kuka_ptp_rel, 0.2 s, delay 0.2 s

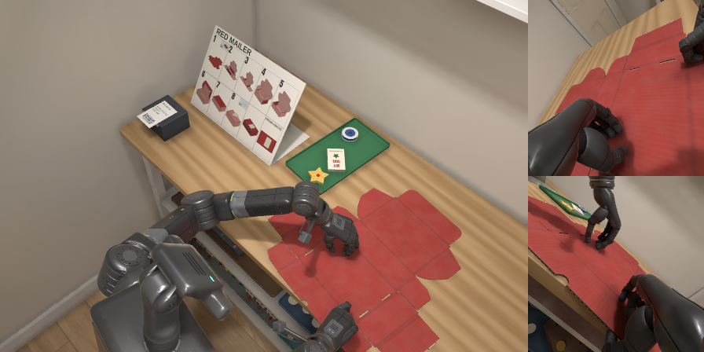R joints 58 45 -72 136 7 -78 69, 455 -90 795, 34 9 -93, 90 24 36, 28, tips 16 17 107, 16 76 107, 6 44 74, -10 40 66, -21 39 60. L joints 69 27 -50 88 63 -72 -4, 595 69 818, 2 -2 -100, -64 77 -3, 20, tips 15 -29 124, 21 -64 125, 4 -65 125, -12 -65 122, -28 -67 110. Torso joints 180. Base. Camera 15 -392 2045, 36 51 -78, 81 -58 -1

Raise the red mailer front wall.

R: PTP_REL {A1 0.79, A2 -0.18, A3 0.67, A4 0.12, A5 1.64, A6 -0.66, A7 -0.47}
R: GRIP(27.3)
L: SET_thumb({thumb_x 1.0, thumb_y 0.4, thumb_z 0.6})
